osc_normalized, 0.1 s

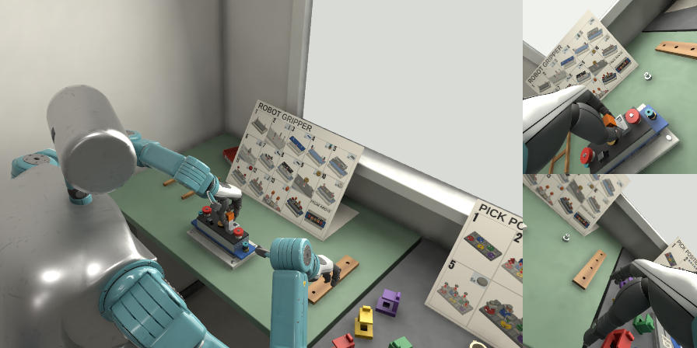R 488 -255 108, 0 0 -100, 100 0 0, 96, tips 15 -12 123, 21 106 124, 4 106 125. L 501 72 111, 0 0 -100, -100 -7 0, 5, tips 15 -32 125, 15 -61 126, 6 -44 73. Base. Camera -135 -732 970, 56 60 -57, 74 -67 3

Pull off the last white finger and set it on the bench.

[0.000, 0.000, 0.000, 0.000, 0.000, 0.000, -1.00, 0.000, 0.000, 0.000, 0.000, 0.000, 0.000, 0.000, 0.000, 0.000, 0.001, 0.001, 0.006, 0.000, 0.000, 0.000, 1.00, 0.003, -0.016, -0.007, 0.004, 0.013, -0.008, 0.000, 0.000, 0.000, 0.000, 0.000, 0.000]
